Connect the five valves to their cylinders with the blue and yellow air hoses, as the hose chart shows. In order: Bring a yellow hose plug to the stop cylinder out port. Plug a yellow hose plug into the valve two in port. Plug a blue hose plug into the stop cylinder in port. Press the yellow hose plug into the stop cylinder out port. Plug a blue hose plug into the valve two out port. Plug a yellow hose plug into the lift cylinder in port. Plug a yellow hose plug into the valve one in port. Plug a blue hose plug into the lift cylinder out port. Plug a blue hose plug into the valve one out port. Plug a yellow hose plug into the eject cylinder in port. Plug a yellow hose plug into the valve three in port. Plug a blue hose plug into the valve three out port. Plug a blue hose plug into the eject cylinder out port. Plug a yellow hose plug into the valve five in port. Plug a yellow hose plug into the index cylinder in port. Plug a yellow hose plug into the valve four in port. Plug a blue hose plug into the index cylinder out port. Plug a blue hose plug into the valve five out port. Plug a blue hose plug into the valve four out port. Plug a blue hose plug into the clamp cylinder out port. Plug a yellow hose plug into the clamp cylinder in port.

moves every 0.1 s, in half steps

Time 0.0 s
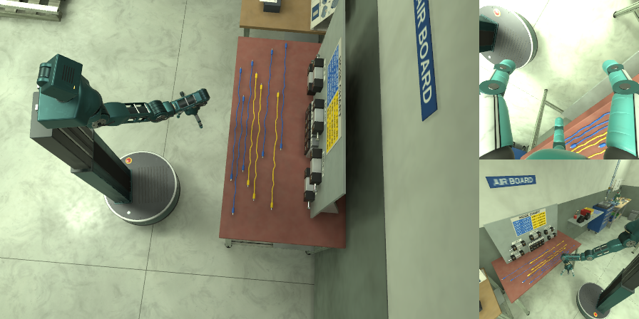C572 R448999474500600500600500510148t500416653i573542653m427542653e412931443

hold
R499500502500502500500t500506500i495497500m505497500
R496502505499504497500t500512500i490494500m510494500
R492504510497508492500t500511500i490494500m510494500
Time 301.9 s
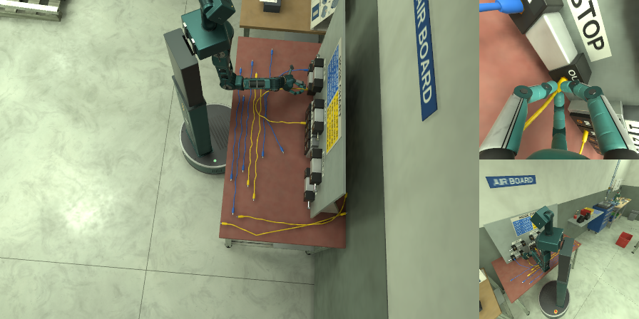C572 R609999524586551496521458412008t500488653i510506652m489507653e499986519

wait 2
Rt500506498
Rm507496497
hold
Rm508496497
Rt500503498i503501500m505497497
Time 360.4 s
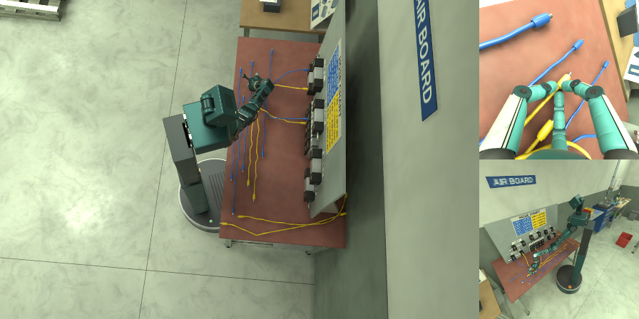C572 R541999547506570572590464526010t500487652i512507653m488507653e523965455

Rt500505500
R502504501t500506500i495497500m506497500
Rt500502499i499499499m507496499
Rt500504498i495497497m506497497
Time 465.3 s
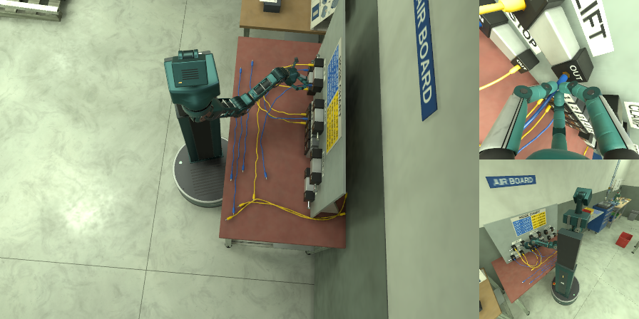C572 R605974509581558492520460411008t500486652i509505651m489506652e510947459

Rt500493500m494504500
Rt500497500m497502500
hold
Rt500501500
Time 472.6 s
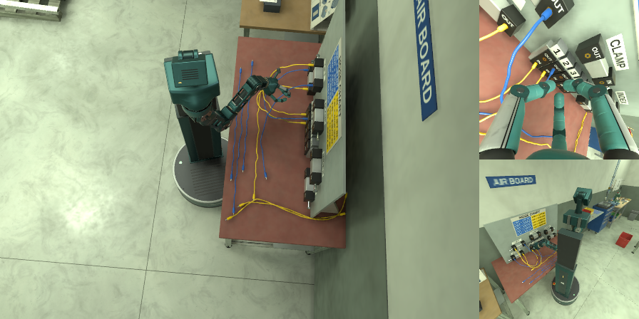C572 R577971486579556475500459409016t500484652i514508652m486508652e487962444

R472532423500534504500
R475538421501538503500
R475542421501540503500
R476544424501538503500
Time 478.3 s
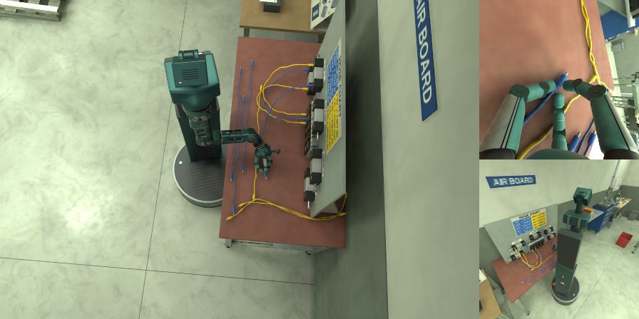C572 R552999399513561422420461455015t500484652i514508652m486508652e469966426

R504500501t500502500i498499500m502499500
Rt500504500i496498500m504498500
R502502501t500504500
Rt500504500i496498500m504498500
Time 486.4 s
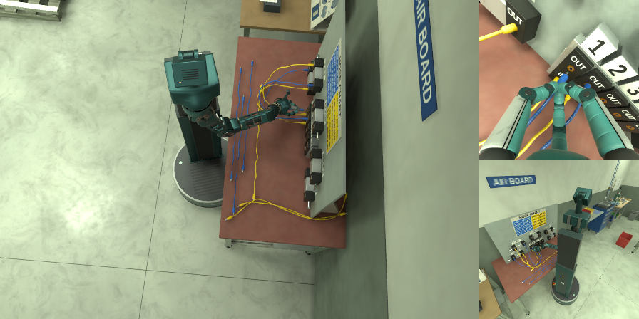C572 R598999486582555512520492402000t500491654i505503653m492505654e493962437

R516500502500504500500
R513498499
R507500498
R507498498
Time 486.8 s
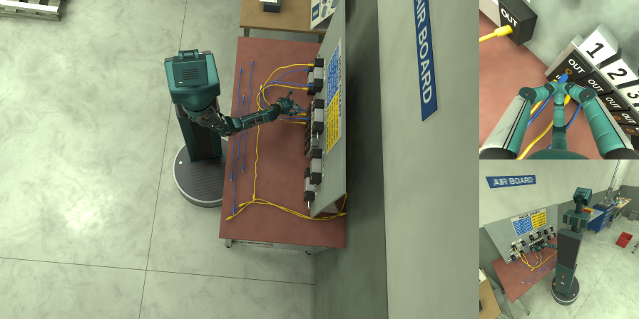C572 R601999486583555511519492402000t500491654i505503653m492505654e496961437

R506498500
R506498500
R506500500
R507500498
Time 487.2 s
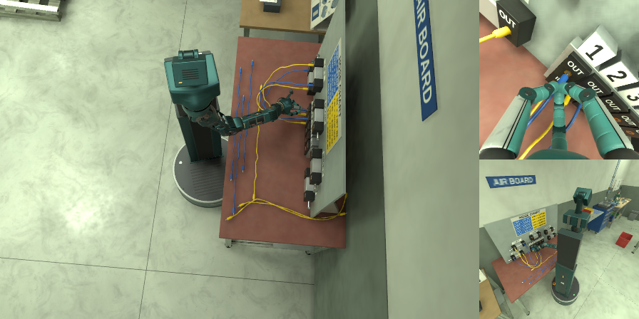C572 R602999486583555511519492402000t500491654i505503653m491505654e497960438

R507498498
R510498497
R510498497
R510498497
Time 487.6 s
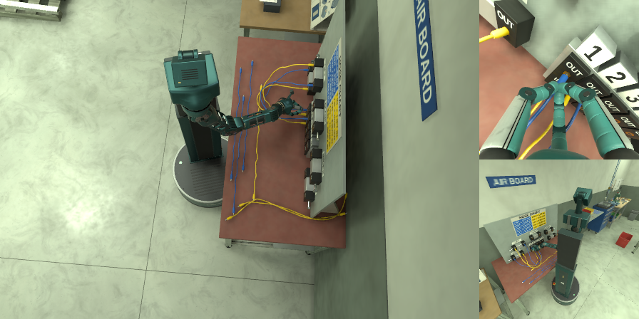C572 R603999485582555511519492402000t500491654i505503653m491505654e498960438

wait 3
R504500500
hold
hold
R502500501500500500500
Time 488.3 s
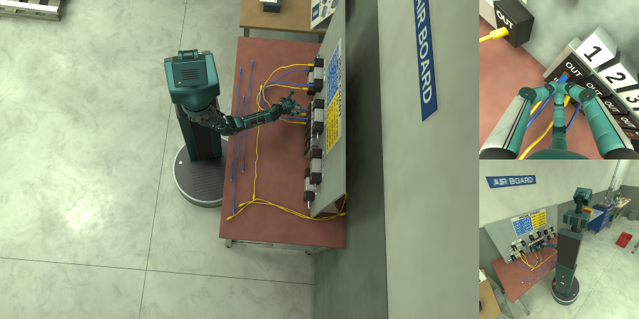C572 R603999485582555511519492402000t500491654i505503653m491505654e498960438

hold
hold
R503500499
R500500500
hold
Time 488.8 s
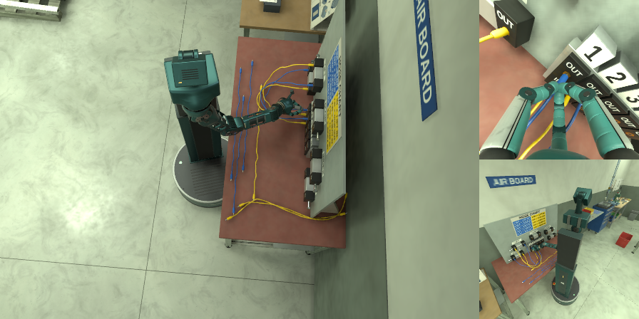C572 R603999485582555511519492402000t500491654i505503653m491505654e498960438

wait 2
Rt500510495i493496495
R503500499t500505496i497499497m507496495
R504498500t500497498i505503499m499501497
Rt500493498i510506500m494503498
Rt500492499m494504499
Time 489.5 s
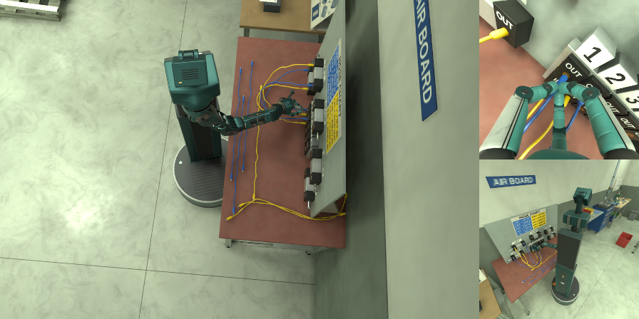C572 R603999485582555511519492402006t500488652i508505652m490506653e499960438

Rm494504500
Rt500498500m497502500
Rm499500500
hold
R497502501
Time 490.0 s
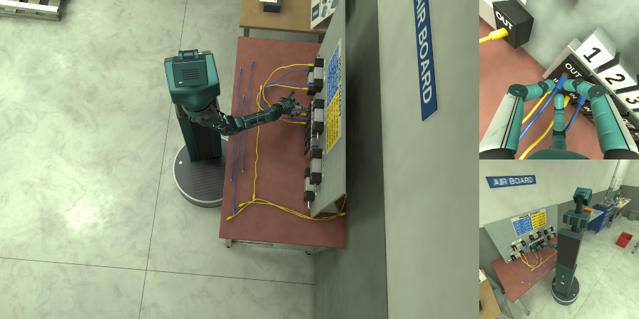C572 R604999485582555511519492402018t500482652i515508653m484509652e499960438

R496502500499502497500
R496504500495502490500
R496504500495504481500
R496508500494504476500
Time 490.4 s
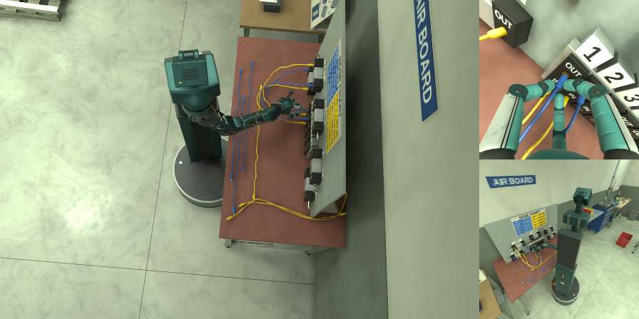C572 R603999485586550509516489402018t500483652i515509653m485509652e497960438

R498508499492504476500
R499506502492504476500
R497506501494504478500
R498504499496504488500
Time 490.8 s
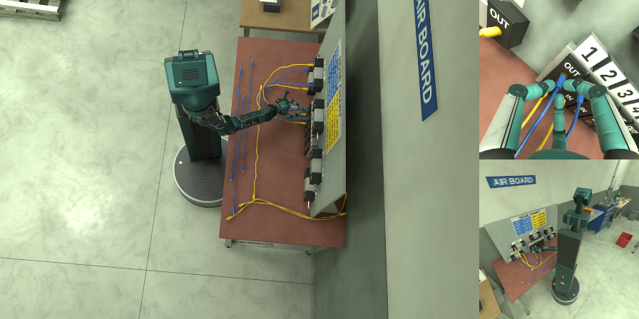C572 R603999486593536505512482402018t500483652i515509653m485509652e495961439

hold
hold
Rt500503500i497498500m503498500
Rt500504500i495497500m504498500
Rt500504500m504498500
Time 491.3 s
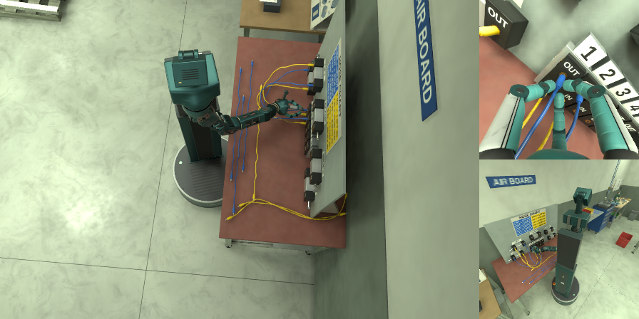C572 R603999485594533503510481402014t500485652i513507653m487508653e495961439

Rt500501500i498499499m501499499
Rt500508496i490494494m510494494
Rt500502500i499500500m502499500
Rt500506497i492496496m508496496
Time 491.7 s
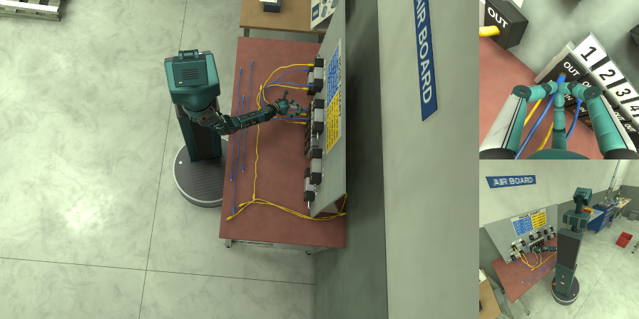C572 R603999485594533503510481402004t500488651i507504650m490506651e495961439

Rt500514493i485491490m518490489
Rt500521487i476486481m526485480
Rt500518490i482490486m522487484
Rt500516491i485492489m520489486
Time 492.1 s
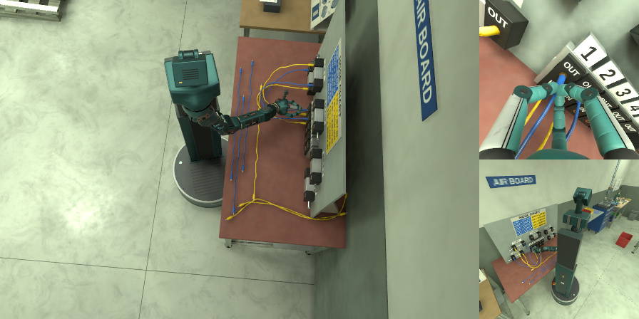C572 R603999485594533503510481402000t500490651i502501648m492505651e495961439

Rt500514492i488493491m518490488
Rt500512493i489494492m516491489
Rt500511494i490494493m515492491
Ri491495494m514492491
Rt500510495i492495495m513493492
R503500499
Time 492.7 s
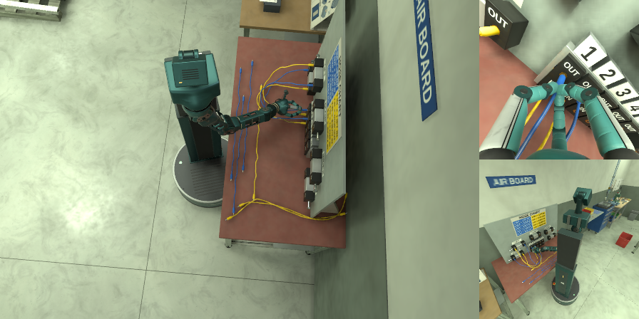C572 R603999485594533503510481402000t500490651i502501648m492505651e495961439

R507500498t500509495i493496495m512493493
R512500498
R513500499t500508496i494497496m511494494
R516500498
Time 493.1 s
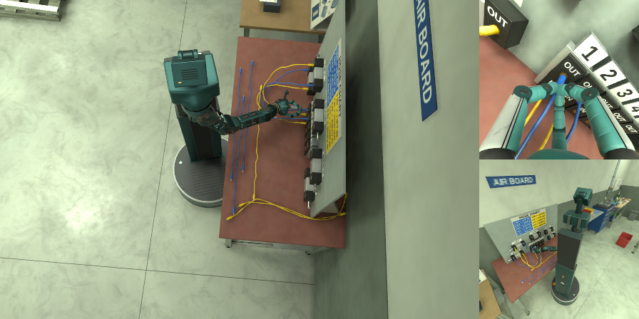C572 R603999485594533503510481402000t500489651i502501648m492505651e496960440

R519498497t500509496
R519498497i493496496m512493493
hold
hold
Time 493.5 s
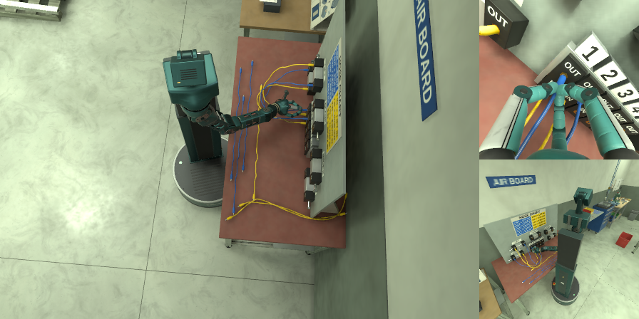C572 R603999485594533504510481402000t500489651i502501648m492505651e496960440

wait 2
R523498496
R527496496
R527496496
R527496496
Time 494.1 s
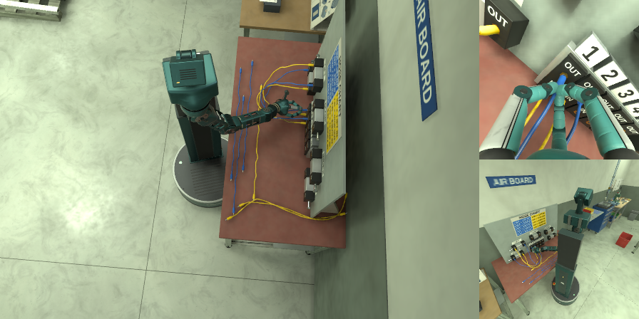C572 R604999485594533504511481402000t500489651i502501648m492505651e497960440

Rt500507497i496498498m510494495
Rt500503499i501500501m505497498
hold
hold
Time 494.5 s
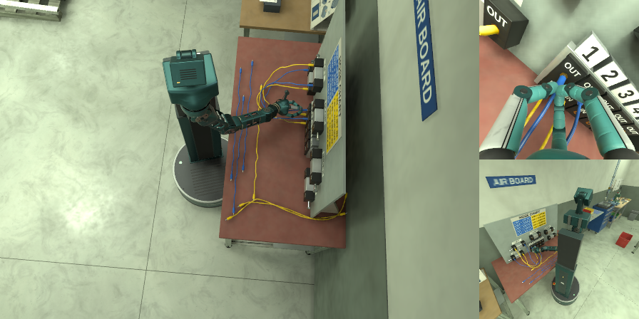C572 R604999485594533504511481402000t500489651i501501647m491505651e497960440

hold
R526494495
R524492494
R524492494
hold
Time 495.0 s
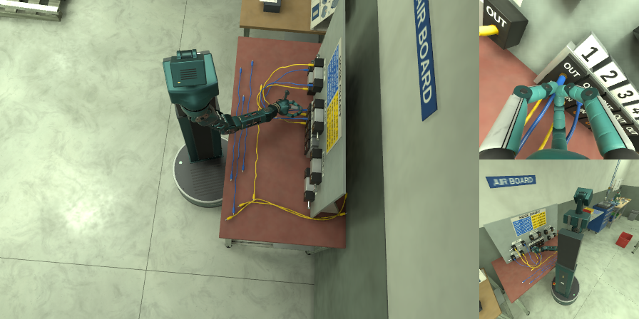C572 R604999485594534504511481402000t500489651i501501647m491505651e497960440

hold
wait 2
R526492495
R529492496
hold
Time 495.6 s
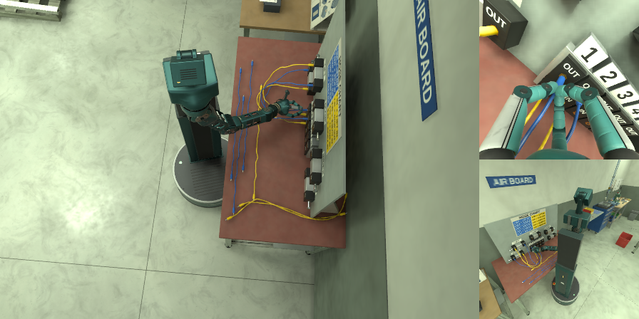C572 R604999485594534504511481402000t500489652i501500646m491505651e497960440

hold
R526494495
hold
R526494495
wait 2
R527492496
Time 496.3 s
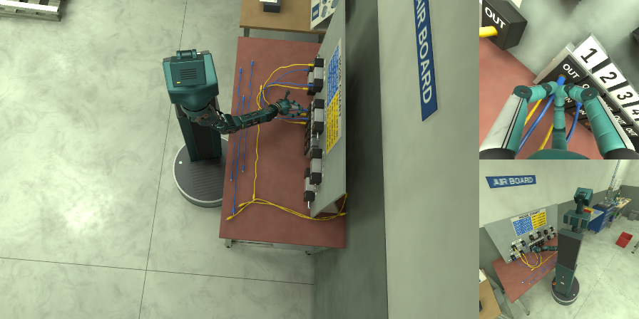C572 R605999485594534504511481402000t500489652i501500646m491505651e498960440

hold
R526494495
hold
hold
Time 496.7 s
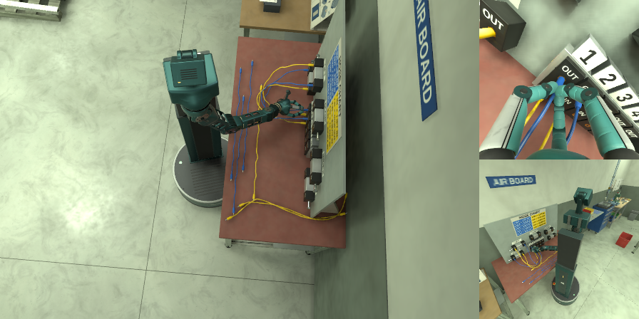C572 R606999485594534504511481402000t500489652i501500646m491505651e498959440

hold
hold
R515494495i503502503m505497498
R506494496t500500499i507504504m501500499
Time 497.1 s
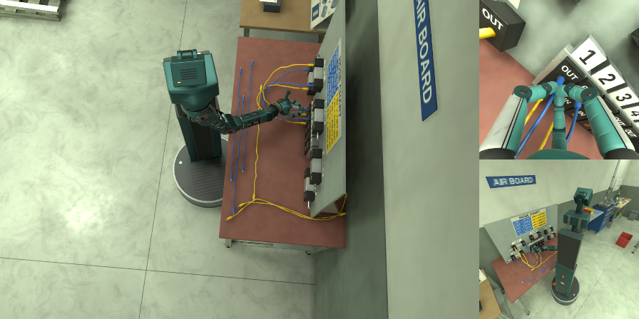C572 R605999485594534504511481402000t500489652i501500647m491505652e498960440

R496494499t500496500i512507505m497502500
R487492499t500495501i513508506m495503501
R479480498500498500500i511506504
R474468496500496504500i505503502
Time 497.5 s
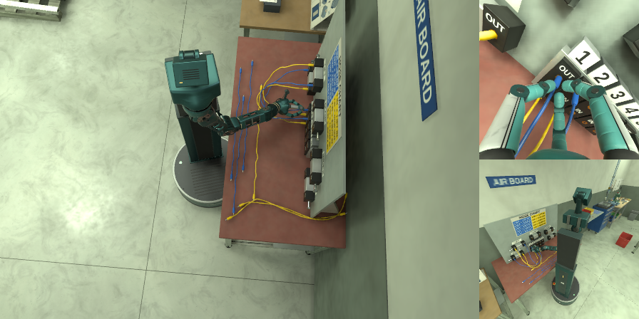C572 R603999485594533504510481402014t500484652i512507652m487508652e494961438

R472458489499498508500
R466456482500500511500
R453460473499504513500
R440466466498508516500
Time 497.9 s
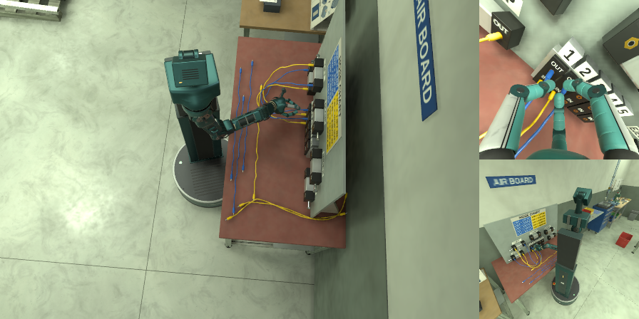C572 R594995480591542503512481402017t500483653i514508653m486508653e485964434

R431474458496512516500
R428480453494514515500
R439490448495516513500
R451496444495518513500
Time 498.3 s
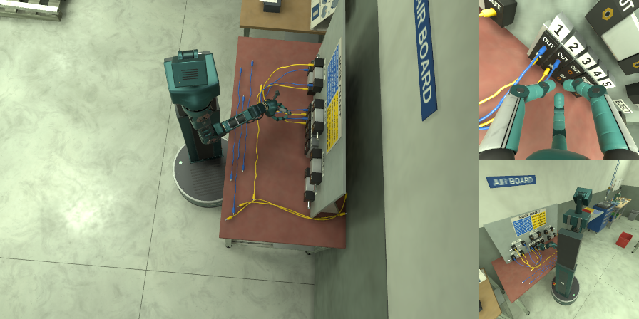C572 R580991469586551492504479402017t500483653i514508653m486508653e473966429

R461504442494522510500
R464508439492526510500
R465510437492530510500
R467510436492534510500
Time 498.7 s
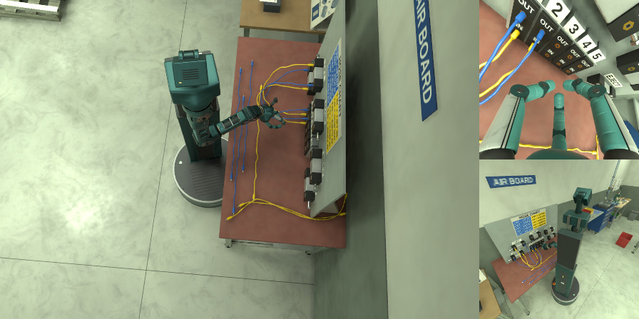C572 R573993457579556477490474404017t500483653i514508653m486508653e467966426

R469512432490536509500
R470514428490538509500
R473518427490538509500
R473518427491538507500
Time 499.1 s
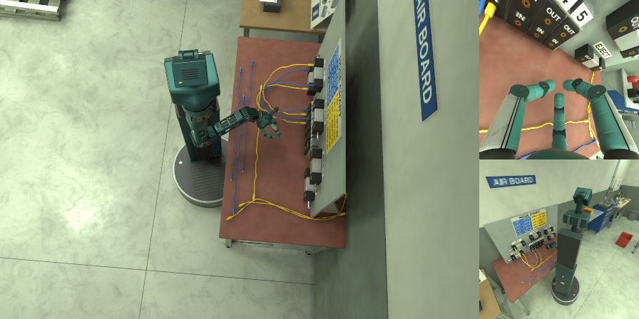C572 R566996440564559450464466413017t500483653i514508653m486508653e464966424

R473518431493536508500
R472518433493536506500
R475518437495532507500
R477518439498528506500
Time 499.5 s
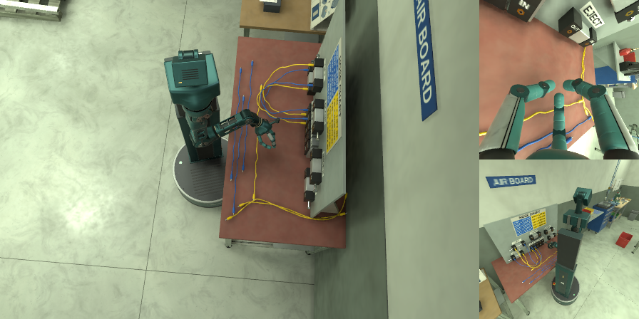C572 R560999425547559435446461426017t500483653i514508653m486508653e463966424

R477518444499526504500
R476516447499524504500
R475514449500522504500
R476514447501520503500
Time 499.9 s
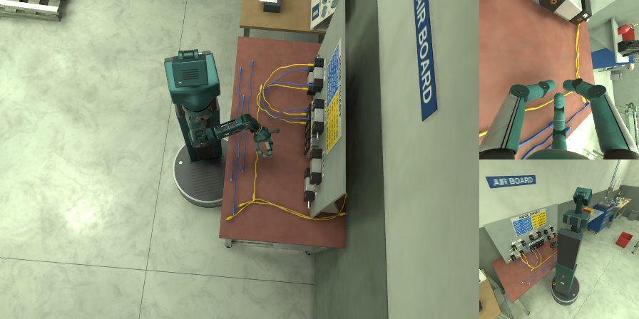C572 R554999413534560428435459436017t500483653i514508653m486508653e461966424

R477516450499520502500
R479516451499520502500
R479516451499520502500
R480518451500518500500
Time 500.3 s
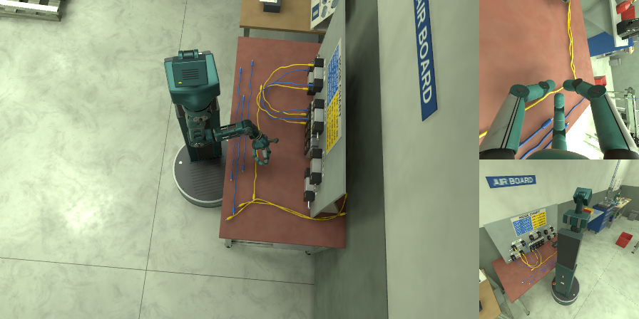C572 R550999403522561424427458446017t500483653i514508653m486508653e459966424

R482520454500518500500
R483520457499518502500
R483518457499518502500
R483518457500518500500
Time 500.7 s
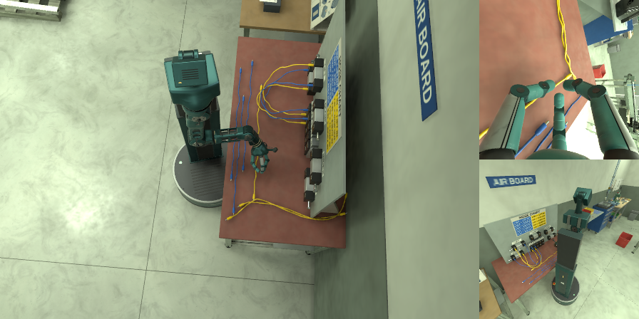C572 R545999393511561421421458456017t500483653i514508653m486508653e459966425

R481520456500518500500
R482520459500516500500
R482520459501516498500
R483520461499516497500
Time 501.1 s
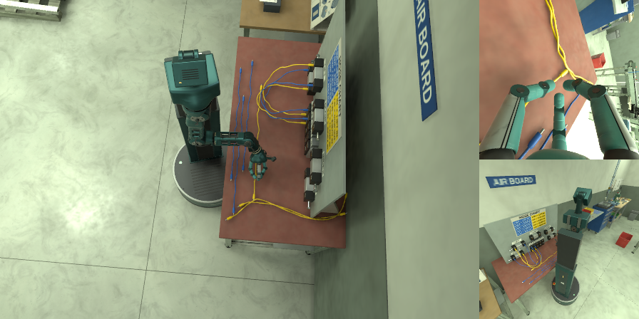C572 R542999385503561421416458464017t500483653i514508653m486508653e460966426

R485520462499516497500
R486520464499514497500
R488520470499512497500
R491516475499510497500
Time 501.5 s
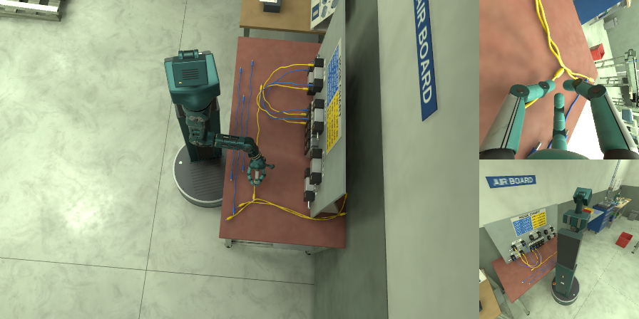C572 R538999377495560420412460475017t500483653i514508653m486508653e461966427

R491512484501508498500
R495508490500506500500
hold
R500500500500500500500
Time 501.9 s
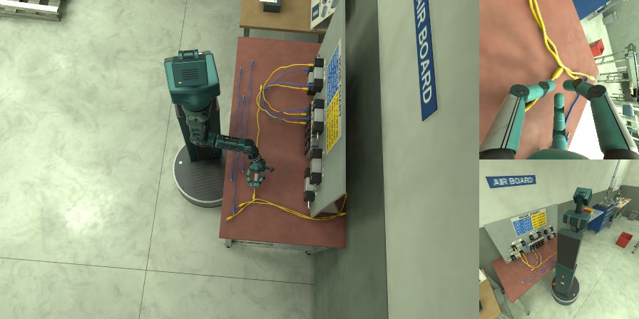C572 R538999375492560421411460478017t500483653i514508653m486508653e462966427

hold
R500500500
Rt500501500i499500500m501500500
R500502496
R499506491
